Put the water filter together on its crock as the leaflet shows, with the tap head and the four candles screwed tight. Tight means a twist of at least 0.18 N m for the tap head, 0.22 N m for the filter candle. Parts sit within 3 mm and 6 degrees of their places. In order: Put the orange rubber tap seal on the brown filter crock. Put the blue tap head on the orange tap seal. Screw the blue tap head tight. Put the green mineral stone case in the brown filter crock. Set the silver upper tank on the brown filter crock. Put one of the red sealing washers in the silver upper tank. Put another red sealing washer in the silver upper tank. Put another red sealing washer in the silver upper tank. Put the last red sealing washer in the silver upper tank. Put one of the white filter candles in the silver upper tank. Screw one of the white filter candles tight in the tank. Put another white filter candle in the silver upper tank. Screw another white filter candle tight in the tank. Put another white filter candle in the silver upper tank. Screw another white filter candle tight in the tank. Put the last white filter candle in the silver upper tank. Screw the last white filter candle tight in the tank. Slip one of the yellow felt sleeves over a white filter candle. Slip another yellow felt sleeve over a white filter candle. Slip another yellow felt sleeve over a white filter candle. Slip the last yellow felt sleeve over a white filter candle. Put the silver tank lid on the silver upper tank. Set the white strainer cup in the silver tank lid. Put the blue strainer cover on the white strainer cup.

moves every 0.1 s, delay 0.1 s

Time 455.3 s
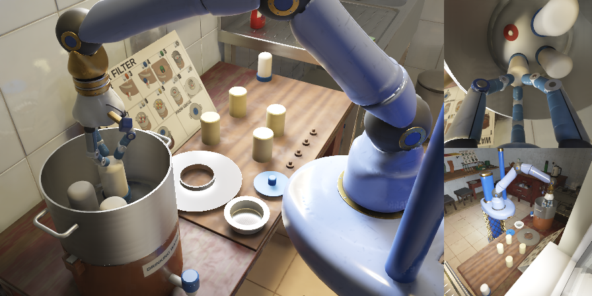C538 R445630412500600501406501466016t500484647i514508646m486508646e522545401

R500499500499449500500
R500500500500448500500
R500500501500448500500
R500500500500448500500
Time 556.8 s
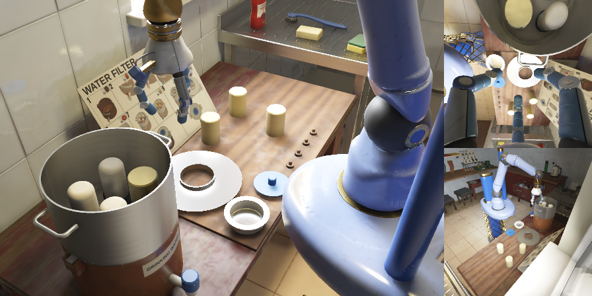C538 R477612429500600499448501585061t500461647i533520647m467520647e551528404

R525503538500506499500
R526505539500505499500
R527506538501505500500
R527507537501505500500
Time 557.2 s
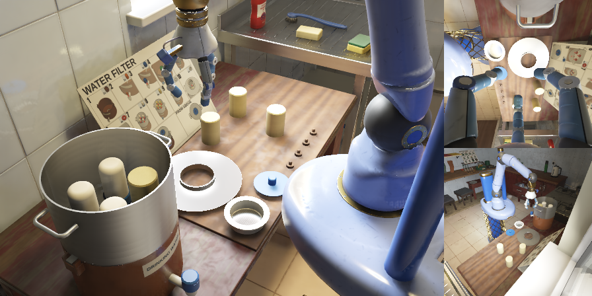C538 R488614446500600499455501589061t500461647i533520647m467520647e556527409

R526510536500505500500e498501504
R525513535500505499500
R524514533501505499500
R525515534501505500500
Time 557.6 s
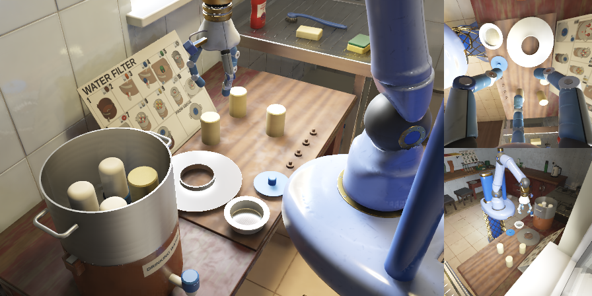C538 R499618462500600499462501592061t500461647i533520647m467520647e555527411

R526515535501505500500
R525515535501505500500
R525515534501505500500
R527515535501505500500
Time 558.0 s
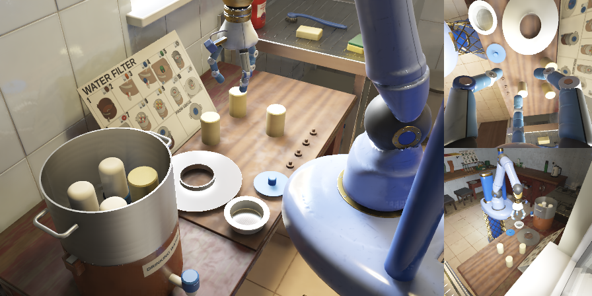C538 R510625477500600499469501595061t500461647i533520647m467520647e551529416

R526515535500504500500
R524514536500504500500
R523514536501505499500
R525513534501505500500
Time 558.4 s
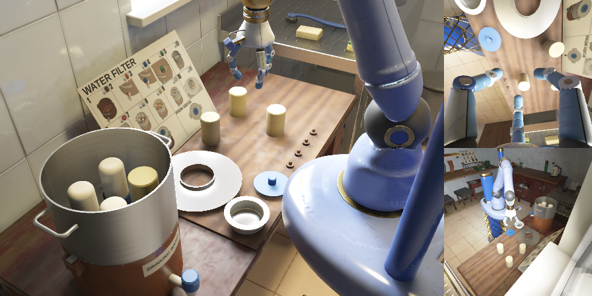C538 R521631493500600499476501597061t500461647i533520647m467520647e544533425

R527513534501505500500
R527515534501505500500e490515527
R524518532501504500500
R520521530501504500500
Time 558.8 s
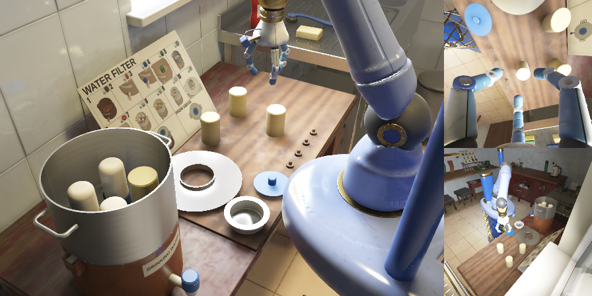C538 R533638508500600499483501599061t500461647i533520647m467520647e540539437

R517524525501503500500
R513525517501502500500
R507526511
R502527506
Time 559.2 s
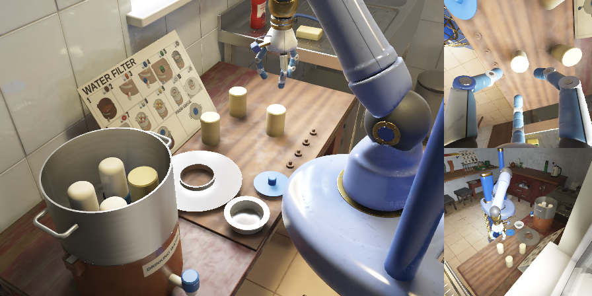C538 R540648519500600499488501599061t500461647i533520647m467520647e537547449

R499527502
R499524499
R499521498
R499516500
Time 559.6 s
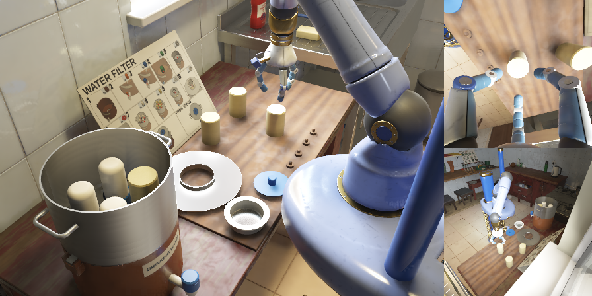C538 R540660521501600499488501599061t500461647i533520647m467520647e536552454

R500514500
R501512500
R501511500
R500510501
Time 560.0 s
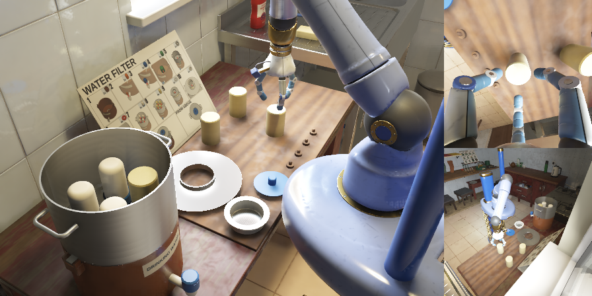C538 R540667521500600500488500599061t500461647i533520647m467520647e535555457

R500508501
R500504500
R500502499
hold
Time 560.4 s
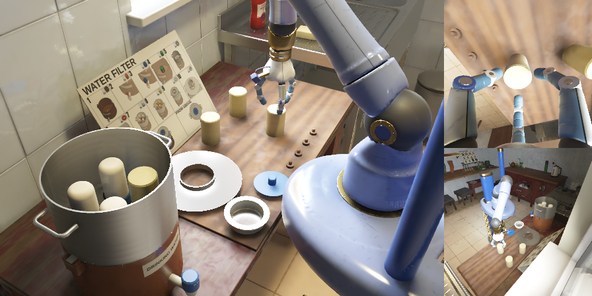C538 R540670521500600500488500599061t500461647i533520647m467520647e534557458

R500500500
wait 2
R500500500t500498500i502501500m498501500
R500501500
R501503500t500498500
R502504500
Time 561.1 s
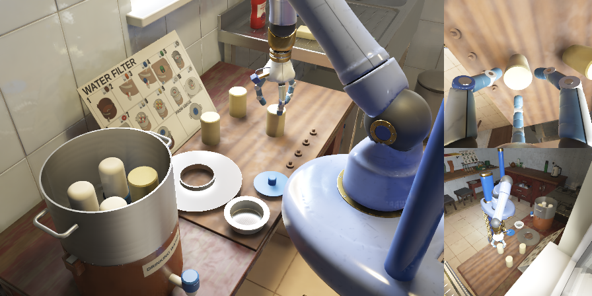C538 R540671521500600500488500599064t500460647i535520647m466520647e534557459

R501505499m499500500e496504501
R501506499
R500507500
R501508501
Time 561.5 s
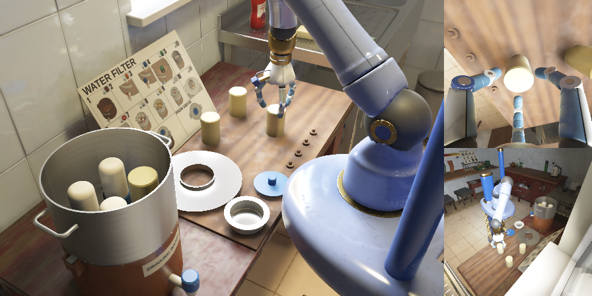C538 R541673521500600500488500599065t500459647i535521647m465521647e533558459

R500508500
R500506500
R500503500
R500502500
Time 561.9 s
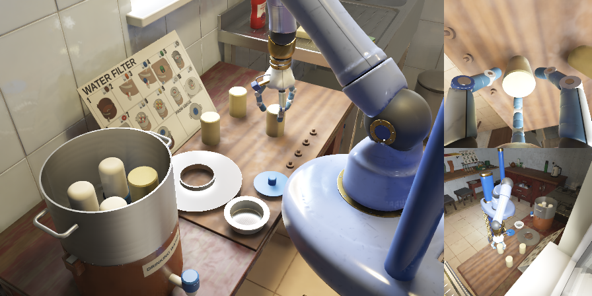C538 R541676521500600500488500599065t500459647i535521647m465521647e533560461

hold
hold
hold
Rt500505500i496497500m504497500
hold
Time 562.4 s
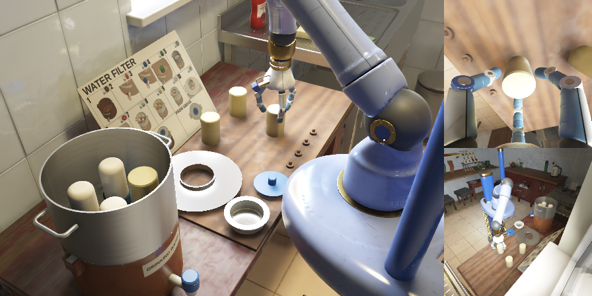C538 R541677521500600500488500599065t500460647i535521647m465520647e533560461

Rt500505500i496497500m504498500
Rt500505500i495497500m504498500
Rt500505500m504498500
Rt500500499i500500499m504498500
Rt500503499i496497499m503498499
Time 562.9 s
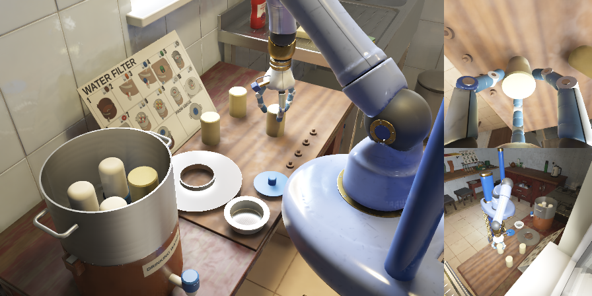C538 R541677521500600500488500599054t500466647i531518647m470518647e533560461

Rt500507498i491494497m507496498
Rt500511497i487492496m511494496
hold
hold
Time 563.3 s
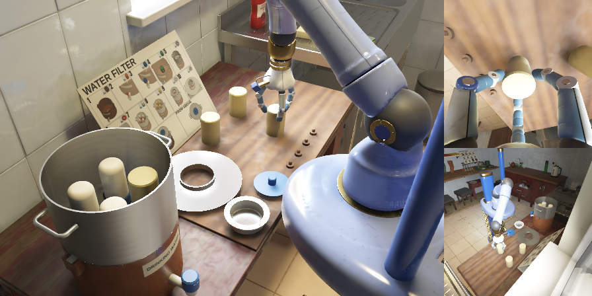C538 R541677521500600500488500599052t500466647i530517647m471517646e533560461

R500498500m510494497
R500497500
R500495500
R500491500
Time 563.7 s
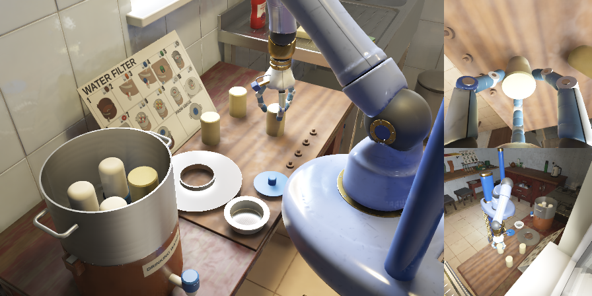C538 R541676521500600500488500599052t500466646i530518646m471517646e533560461

R501482499
R502473499
R502467499
R501465500
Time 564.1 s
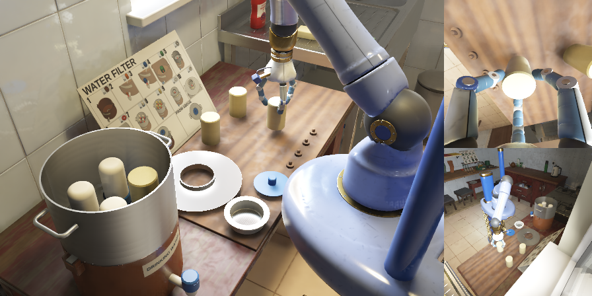C538 R541668521500600500488500599052t500466646i530518646m471517646e534555458

R498463499
R495462495
R491462489
R485462484e501483473
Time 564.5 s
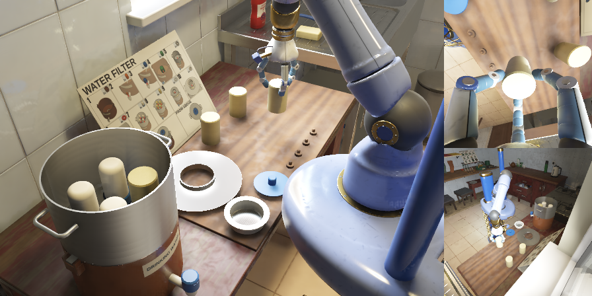C538 R540652520500600500488500599052t500466646i530518646m471517646e537548450

R481464481499499500500
R479465480
R478465479499499499500
R478466476
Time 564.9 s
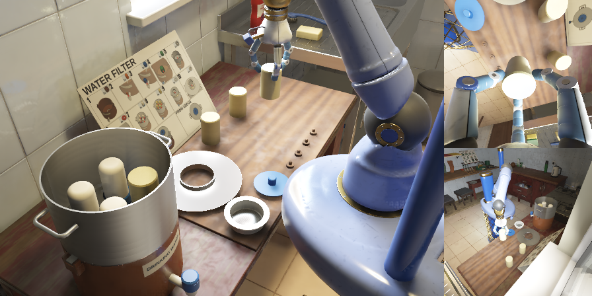C538 R533636512500600500487500599052t500466646i530518646m471517646e539540438

R476467475499499500500
R475468474
R474471473500499500500
R473475471
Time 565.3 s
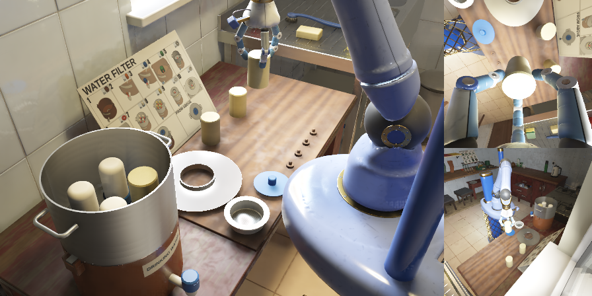C538 R523621501500600500486500599052t500466646i530518646m471517646e544533427

R471479468499499500500
R470484466e505495482
R470487465499499500500
R470488465499498500500
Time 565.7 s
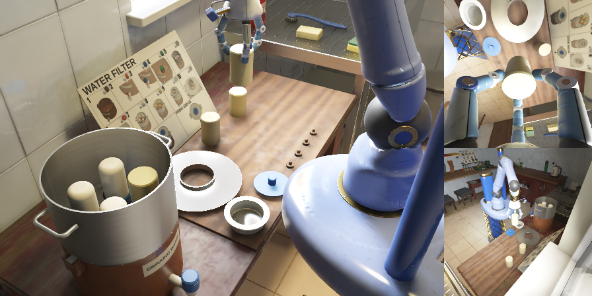C538 R511612487500600500485500599052t500466646i530518646m471517646e549530418

R471487466
R471486467
R470485465500499500500
R470484466
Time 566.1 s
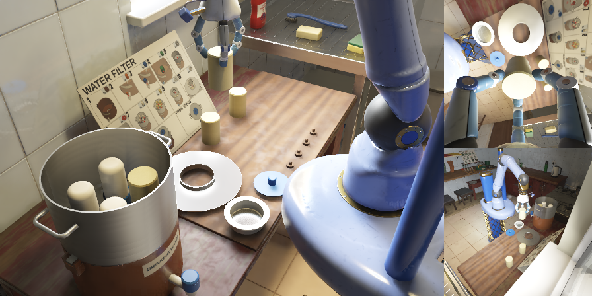C538 R498606472501600500483500599052t500467646i530518646m471517646e551528412

R470485465499499500500i489491497m511494497
R470488464
R469490465499499500500
R469491467500498500500
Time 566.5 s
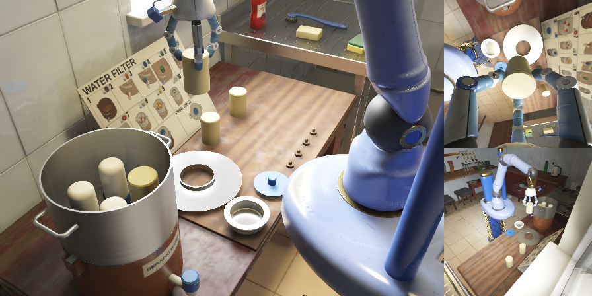C538 R485600456501600500482500598052t500466646i531517647m471517646e550529408

R469493467e483508487
R469495467
R468497465500499500500i487492496m510494497
R468499465
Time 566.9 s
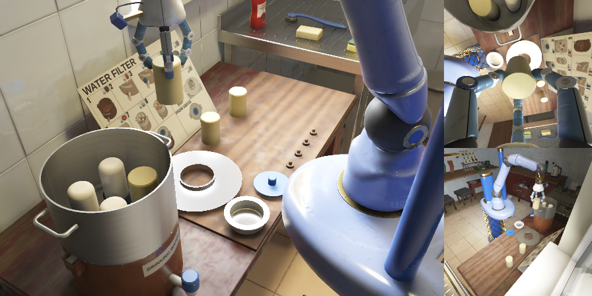C538 R471597441501600501480500598052t500466646i531517647m472517646e543532403

R467500465500499500500
R468500465
R468500466500499500500
R469502467
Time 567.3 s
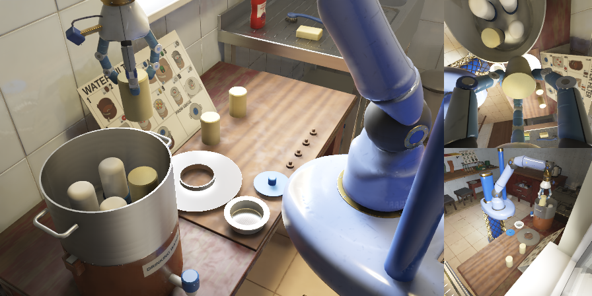C538 R457596425502600501479499598052t500466646i531517647m471517646e533538398

R472509470500498501500
R477517476
R486525487499499500500
R494528497
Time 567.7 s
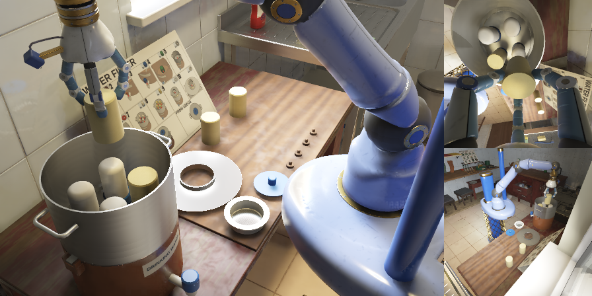C538 R445600412502600502477499597052t500466646i531517647m471517646e523546395

R500524502e500501493
R503518502e502499493
R502513501e502499497
R501509501
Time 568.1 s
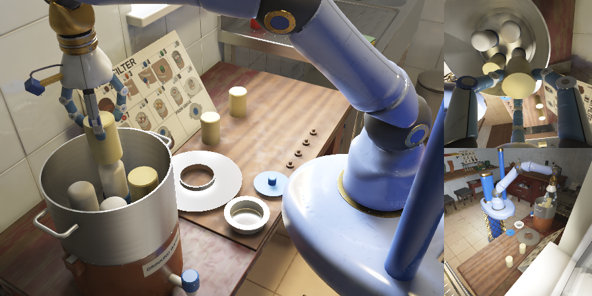C538 R444611411503600501477500597052t500466646i530517647m471517646e522547393

R501506501
R501503501
hold
hold
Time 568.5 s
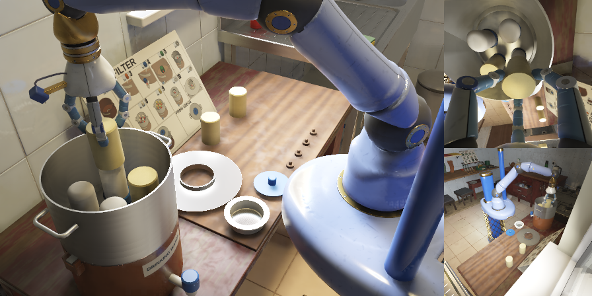C538 R444614412502600501477500597052t500466646i530517647m471517646e522547392

R500500500
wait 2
R500500500
R500501500
R500502499
R500503499
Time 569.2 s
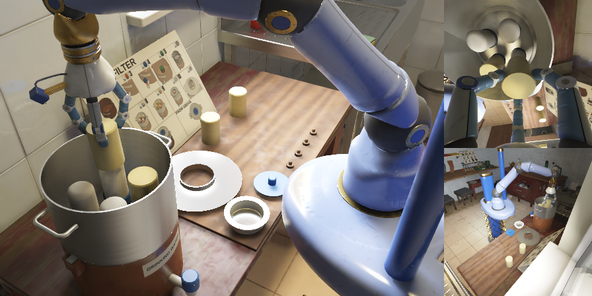C538 R444614412502600501477500597052t500466646i530517647m471517646e522547392

R500505500i487493496m509494497
R500507500
R500508500
R501508499
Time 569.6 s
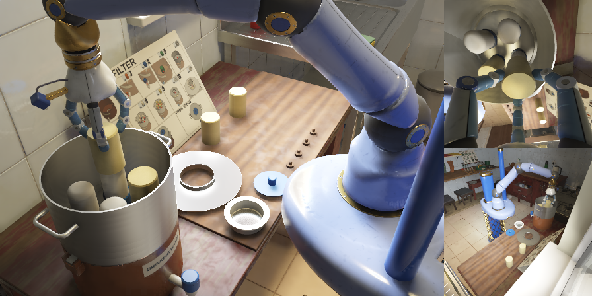C538 R444617412502600501477500597052t500466646i530517647m471516646e522548392

R502510499
R502512500
R501513500
R501514500
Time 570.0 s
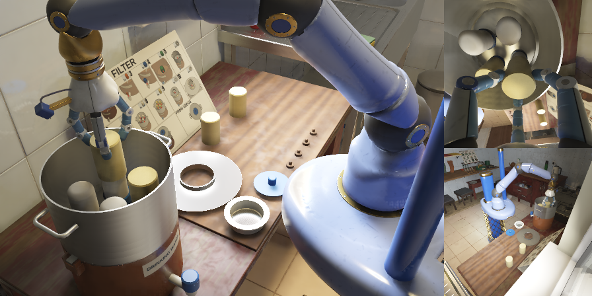C538 R444622411502600501477500597052t500466646i530518647m471516646e521548391

R501515500
R502514500500500500500
R501514500
R501514500
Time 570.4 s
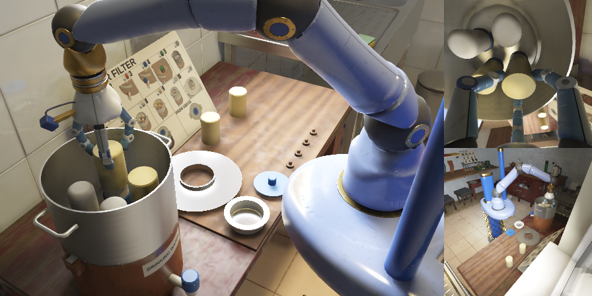C538 R444628412502600501477499597052t500467646i530518647m471516646e521549391

R500514500i489491496
R501511500
R501508500
R501506500
